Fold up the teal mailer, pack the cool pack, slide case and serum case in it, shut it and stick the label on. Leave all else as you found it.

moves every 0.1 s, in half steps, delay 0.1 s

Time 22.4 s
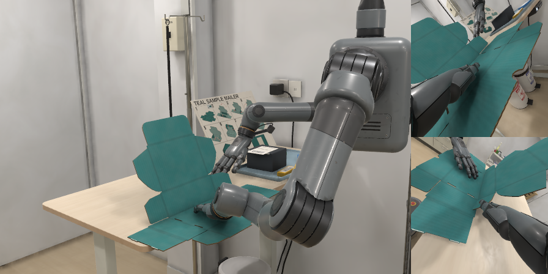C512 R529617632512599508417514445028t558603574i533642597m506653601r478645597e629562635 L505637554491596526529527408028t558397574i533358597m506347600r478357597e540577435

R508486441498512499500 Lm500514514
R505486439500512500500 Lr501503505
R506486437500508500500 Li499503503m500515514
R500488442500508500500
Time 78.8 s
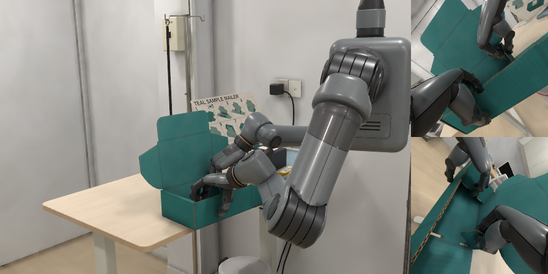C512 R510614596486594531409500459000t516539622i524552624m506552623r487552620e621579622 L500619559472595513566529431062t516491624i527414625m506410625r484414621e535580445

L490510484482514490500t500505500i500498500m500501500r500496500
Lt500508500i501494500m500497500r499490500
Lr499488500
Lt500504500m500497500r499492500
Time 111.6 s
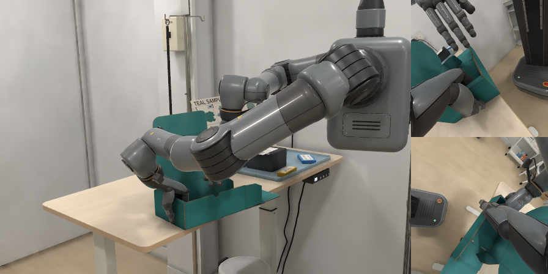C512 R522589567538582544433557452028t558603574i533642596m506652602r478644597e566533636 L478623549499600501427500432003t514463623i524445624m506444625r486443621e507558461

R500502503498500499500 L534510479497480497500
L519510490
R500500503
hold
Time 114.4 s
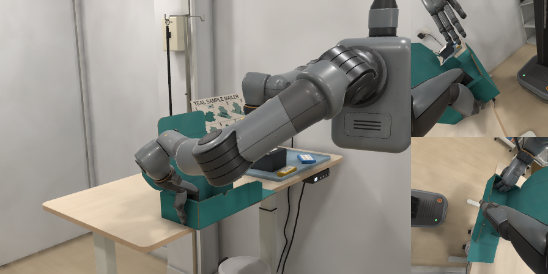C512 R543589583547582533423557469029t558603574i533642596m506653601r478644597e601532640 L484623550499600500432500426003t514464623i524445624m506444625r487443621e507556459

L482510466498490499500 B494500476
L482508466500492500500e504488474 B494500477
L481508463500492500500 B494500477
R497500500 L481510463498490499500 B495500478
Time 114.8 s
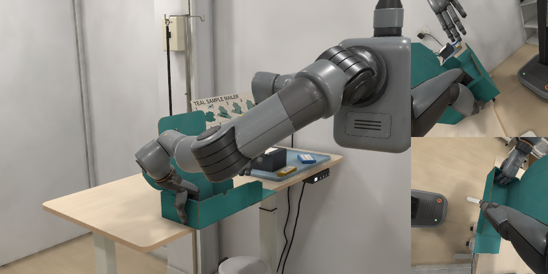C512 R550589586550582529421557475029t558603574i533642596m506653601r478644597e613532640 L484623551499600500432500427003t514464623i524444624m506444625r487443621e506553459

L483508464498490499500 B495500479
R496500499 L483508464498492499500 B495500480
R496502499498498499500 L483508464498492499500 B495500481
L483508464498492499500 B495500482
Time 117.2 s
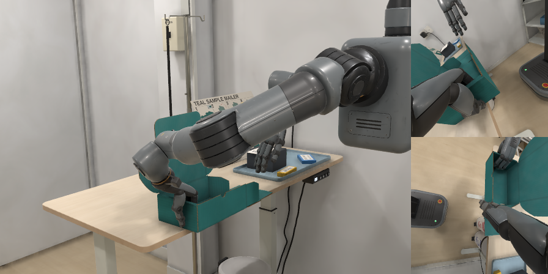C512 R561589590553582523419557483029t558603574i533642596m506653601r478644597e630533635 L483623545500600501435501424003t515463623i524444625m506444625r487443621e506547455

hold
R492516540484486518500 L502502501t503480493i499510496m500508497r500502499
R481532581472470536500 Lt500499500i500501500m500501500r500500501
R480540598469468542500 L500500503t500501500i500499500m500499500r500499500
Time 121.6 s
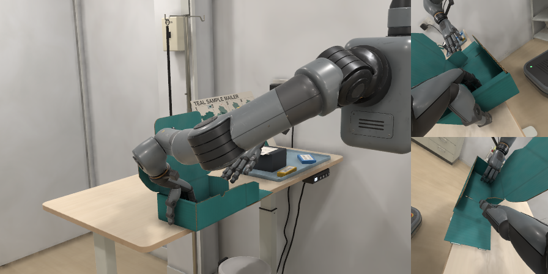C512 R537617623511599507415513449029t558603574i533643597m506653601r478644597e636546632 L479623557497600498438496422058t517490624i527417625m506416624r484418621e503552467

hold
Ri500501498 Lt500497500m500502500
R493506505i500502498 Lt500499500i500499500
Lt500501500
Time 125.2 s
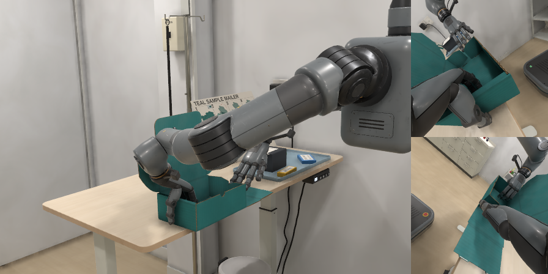C512 R543617613506600508433510427028t558603574i533641599m506653602r478644598e639546632 L479624557497600497438496422059t517493623i527417624m506417624r485421621e503552468

R501504508500502497500r500501498
Rr500501498
Rr500502497
hold
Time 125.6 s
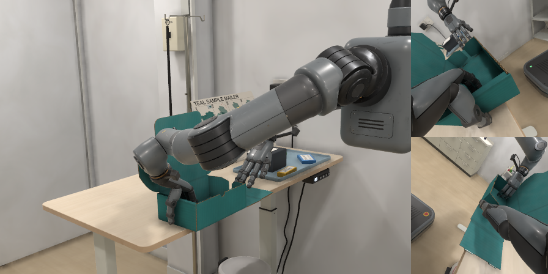C512 R544617613507599508432510427028t558603574i533641599m506653602r478642600e640546632 L479624557497600497438496422059t517493623i527417624m506417624r485421621e503552468

R505500515496504502500r500503497 L495540493
R539492541491514511500 L495536493
R569494548486524520500r500503497 L495532493
R584514519483528523500r500502497e623480489
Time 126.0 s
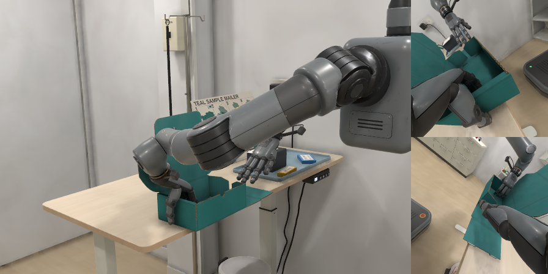C512 R552616619499600502425500434028t558603574i533641598m506653602r478645597e654544633 L479623557497600497438495422060t517493623i527417624m506416624r485421621e503551467

R584534485481530523500e616482478 L497532495
R576546460482528521500e600492469
R570556449485526521500r500501498e584496466
R562564448486524520500r500501498 L497532495
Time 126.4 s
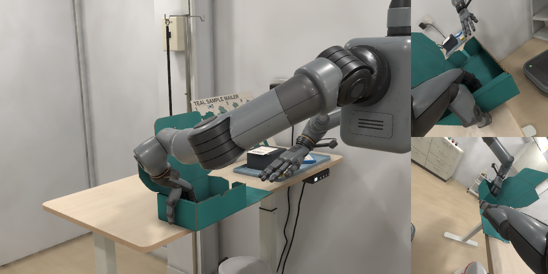C512 R570624611480598491415479452028t558603574i533641598m506653602r478643599e676541627 L479623557496600497438495422060t517493623i527417624m506416624r485421621e503551467

R551576459487520515500r500502497
R528592476492512509500r500503497
R496592502
R463570529r500503497
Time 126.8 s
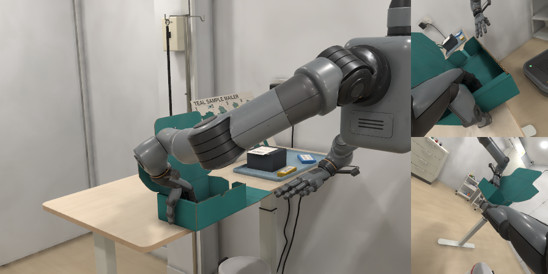C512 R577642605471595488413469462028t558603574i533641598m506653602r478644598e681552620 L479623557496600497438495421060t517493623i527417624m506416624r485421621e503551467

R449536541r500502497
R464494530
R484466515e497472519
R489456509r500500499e502464520
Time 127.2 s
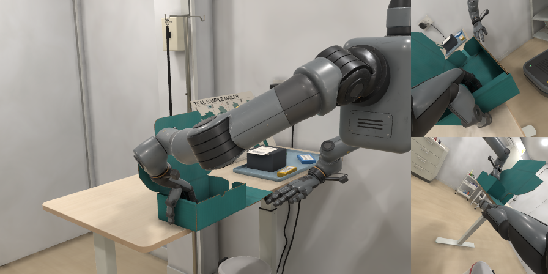C512 R570642611471595488413469462028t558603574i533641598m506653602r478643598e676555621 L479623557496600497438495422060t517493623i527417624m506416624r485421621e503551467

R484460515i500502498e498474514
R471466531i500502497e490486512
R459468542m500501499r500503496e480492514
R452462544498504499500
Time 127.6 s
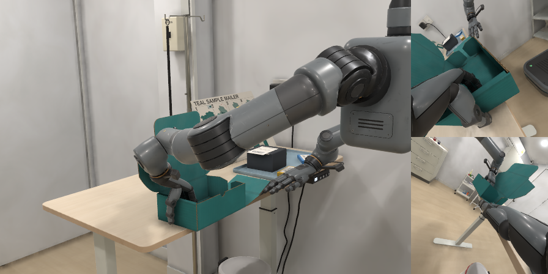C512 R565634616472595488413469462028t558603574i533643596m506652603r478641601e674551624 L479623557496600497439495421060t517493623i527417624m506416624r485421621e503552467

R454454529500506497500i500499500m500502498r500503496
R461440503501510496500
R459428481502514494500m500502497e493460518
R452428470502514488500i500501500m500505493e494486508
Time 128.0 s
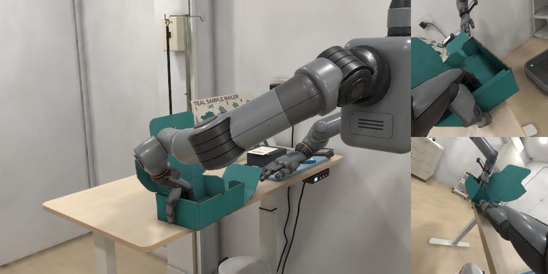C512 R558621617475596491410473466026t558603574i533640598m506649606r478641601e671544628 L479623558495600497439495421060t517492623i527416624m506417624r485421621e503552467

R454434455502512486500i500502499m500506493e491516498
R452434451505512485500i500502498m500505493e479528497
R449436449506510484500i500503497m500506493
R445442448505506478500m500504495
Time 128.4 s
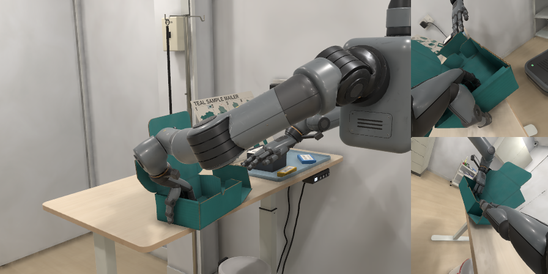C512 R549607608486599496405485473028t558603574i533642598m506653600r478641601e665548629 L478623558495600497440495420060t517492623i527415624m506417624r485421621e503551467

R451456450505502475500m500502498
R472476471505500485500i500499500m500498502
R491494492i500499500m500497504
hold
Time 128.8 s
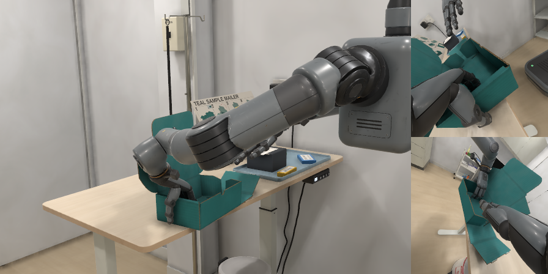C512 R543601601497600500404497474029t558603574i533642596m506654600r478641601e655550630 L478623558496600497440495421060t517492623i527415624m506416624r485421621e503551467

L505532488
hold
Ri500500501
R497500497 L503532487
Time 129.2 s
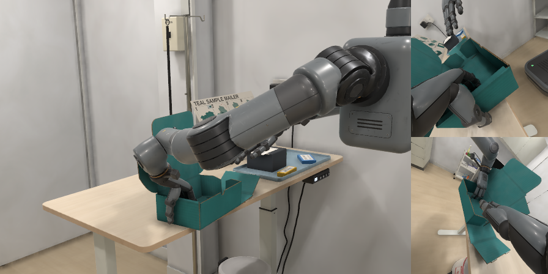C512 R543601601497600499404496474029t558603574i533643596m506653602r478641601e655550630 L478623558496600497440495420060t517492623i527415624m506417624r485421621e503551467

R498500496
hold
hold
R475498539507486485500 L503534487488502498500
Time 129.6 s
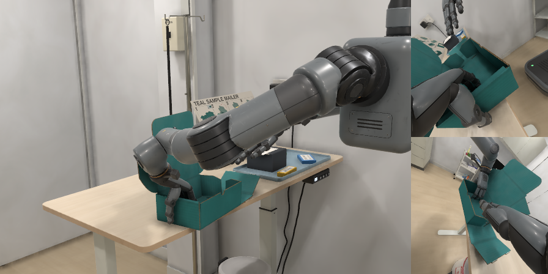C512 R544601600496600499404496474029t558603574i533643597m506653602r478641601e655550630 L478623558496600497440495421060t517492623i527415624m506417624r485421621e503551467

R451494579513472472500 L502534488487502497500
R439488593514468468500 L501534490487502494500
R441490591516468466500 L502536488487502494500
R443496588516470469500 L502536488487502497500
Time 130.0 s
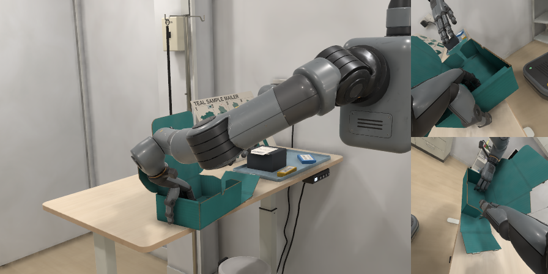C512 R534599619518598512414522454029t558603574i533643597m506653602r478641601e633541633 L478624558501600494439496421059t517492623i527416624m506417623r485421621e503552470

R445510580515472470500 L502536488487502497500
R454548550510482482500
R462578517505494494500
R466564487
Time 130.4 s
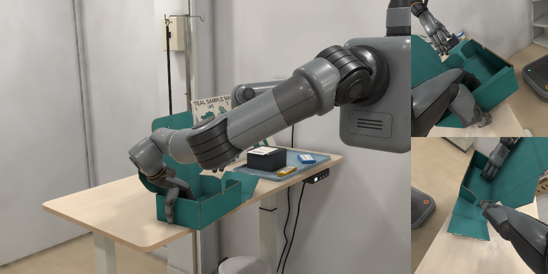C512 R525607630530593521425537445029t558603574i533643597m506653602r478641601e614541627 L478624558502600494439496421059t517492623i527416624m506417623r485421621e503552471

R470532464503504500500
R486510449502508501500
R502498442500508500500i500501499
R511494444500508500500
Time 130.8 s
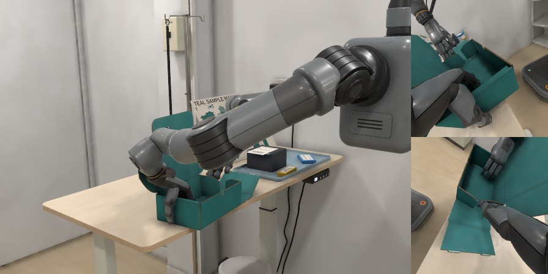C512 R523610620531593521423538448029t558603574i533643597m506653602r478641601e612544626 L478624558502600494439496421059t517492623i527416624m506417623r485421621e503552471

R510494445500508500500i500501498e513496509
R493500444498510499500i500499500
R476506445498510499500
R473512443500508500500m500501499
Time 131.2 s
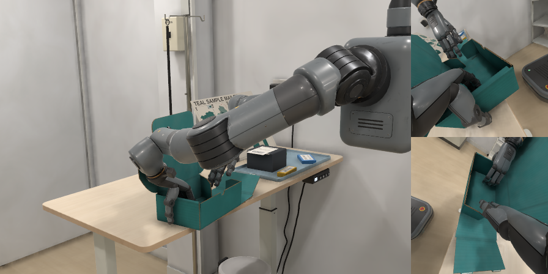C512 R523609607533593519419538454028t558603574i533642596m506652602r478641601e612544625 L478624558502600493439496421059t517492623i527416624m506417623r485421621e503552471

R477512447500506500500
R484506466500504500500m500501498
R492496491m500500499r500503497
R509470523498498499500m500499500r500503496
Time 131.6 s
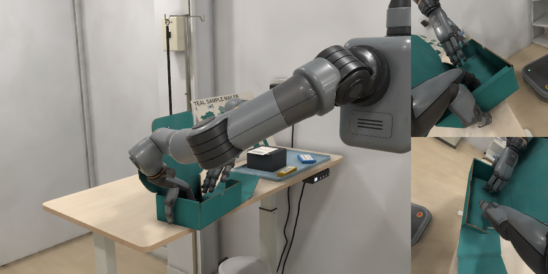C512 R520610599533593518418538457028t558603574i533642596m506653601r478641601e609545623 L478624558502600494439496421059t517492623i527416624m506417623r485421621e503552471

R527446549498494499500m500500501r500503496
R531442568499492502500r500502496
R528452581500490500500r500503496
R521472589500490497500r500501499
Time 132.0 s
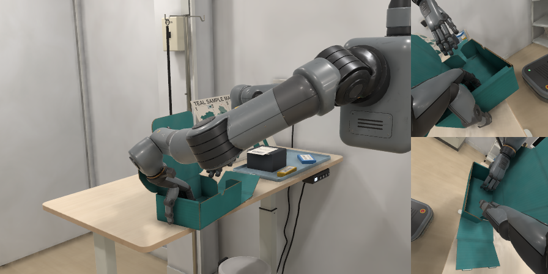C512 R527598613531593520420537452029t558603574i533642596m506653602r478644596e617539629 L478624558502600493439496421059t517492623i527416624m506417623r485421621e503552471

R516488595500490497500m500500499
R516496598498490499500
R516498592498490499500m500500499r500499501e513484509
R509500557500494500500
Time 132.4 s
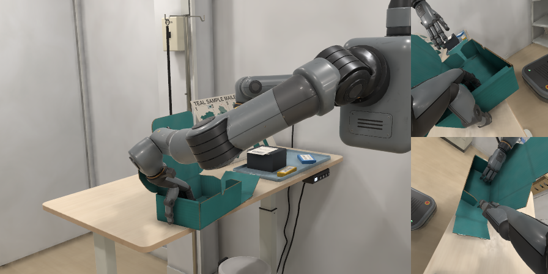C512 R532595633530593521425537446028t558603574i533642596m506653601r478645597e621536632 L478624558502600494439496421059t517492623i527416624m506417623r485421621e503552471

hold
R493502502501500498500
hold
hold
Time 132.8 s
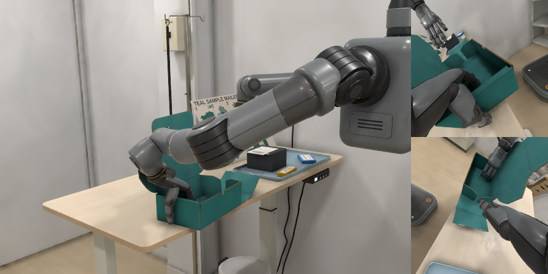C512 R532595635530593522425537445028t558603574i533642596m506653601r478644597e622536632 L478624558502600494439496421059t517492623i527416624m506417623r485421621e503552471

hold
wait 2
R495504503
hold
hold
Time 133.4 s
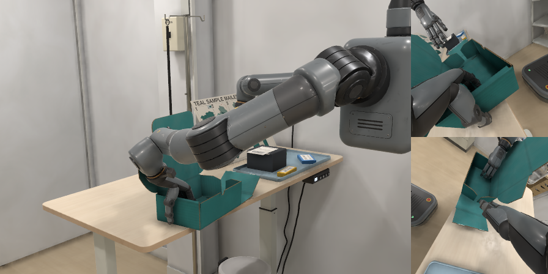C512 R532595636530593522425537445028t558603574i533642596m506653601r478644597e621536632 L478624558502600494439496421059t517492623i527416624m506417623r485421621e503552471

R496502502
hold
R517518511492504512500
R555546528479512534500
R584568540470518548500 L503534487
R594574543467520554500
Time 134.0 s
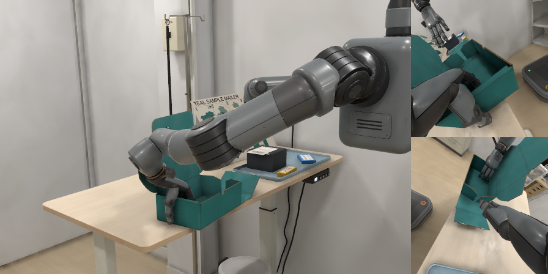C512 R540602638515598511417518447028t558603574i533642596m506653601r478644597e642542634 L478624558503600494439497421060t517492623i527415624m506417623r485421621e503552471

R585580539470520551500
R569588533474518543500
R543600518483512530500e540556466
R507610501e491556474
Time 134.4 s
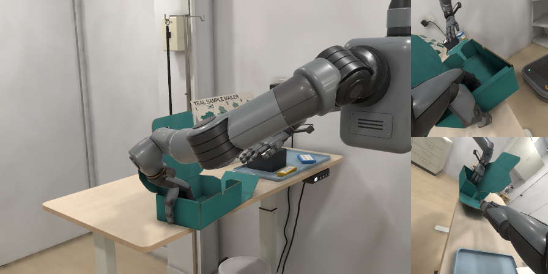C512 R557619645480597491412478459028t558603574i533642596m506653601r478644597e663553627 L478624558502600494439496421059t517492623i527416624m506417623r485421621e503552471

R468594476497502503500e463550482
R435560447e452536488
R430526440501500498500
R447510455 L503536487489502501500
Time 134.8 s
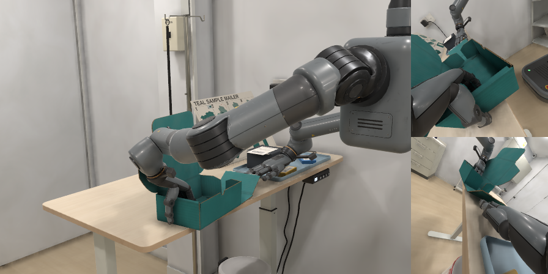C512 R548636638476596489412473460028t558603574i533642596m506653601r478644597e653561624 L478624558502600493439496421059t517492623i527416624m506417623r485421621e503552471

R469502471
R480494483
R486488488
R488486490i500501500
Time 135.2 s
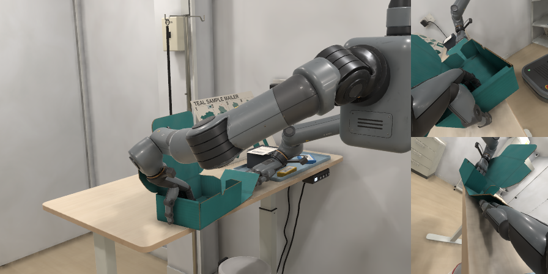C512 R542635632476597489412474460028t558603574i533642596m506653601r478644597e651561624 L478624558502600493439496421059t517492623i527416624m506417623r485421621e503552471

R489486491i500501500
R491486492
R492484494i500501499
R490482494i500500499
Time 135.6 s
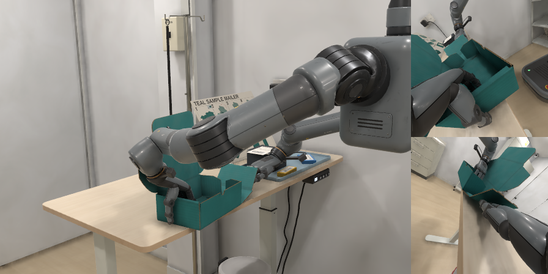C512 R541631630476597490412474460028t558603574i533642598m506653601r478644597e652560625 L478624558502600493439496421059t517492623i527416624m506417623r485421621e503552471

R490482494i500500499
R491482492i500503496
R491484492
R489482491i501506494
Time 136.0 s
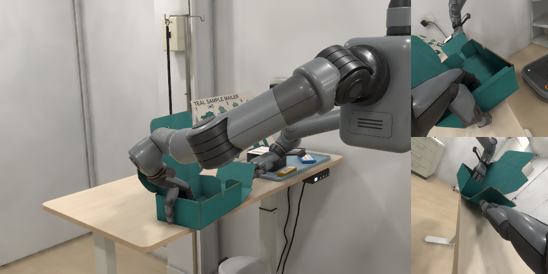C512 R541628628477597490412475460027t558603574i533639600m506653601r478644597e653558626 L478624558502600493439496421059t517492623i527416624m506417623r485421621e503552471

R489482491i501506494
R489482491i501506493
R491484489i500504495
R491486489i500500499e498486509
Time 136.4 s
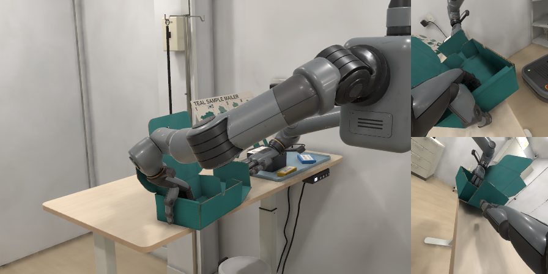C512 R539623626476597490412474460028t558603574i533642597m506653601r478644597e653557627 L478624558502600493439496421059t517492623i527416624m506417623r485421621e503552471

R489488488500498497500i500500499e498486509
R491486489501498496500i501504494
R492490491i501506491
Ri501506491
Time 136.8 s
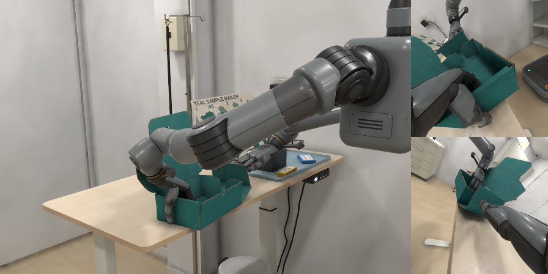C512 R538620624478597490412475460028t558603574i533641599m506653601r478644597e653554629 L478624558502600493439496421059t517492623i527416624m506417623r485421621e503552471

R496502499i501505492
Ri501504493
Ri500500497
R496514507500498500500i500502494
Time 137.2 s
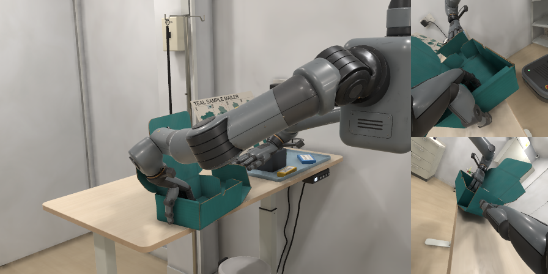C512 R538619624478597490412475460029t558603574i534645595m506653601r478644597e653554629 L478624558502600493439496421059t517492623i527416624m506417623r485421621e503552471

R499532517500494500500
R502546520500492500500i500504493
R500550516500494500500
R495550506500496500500i500499503
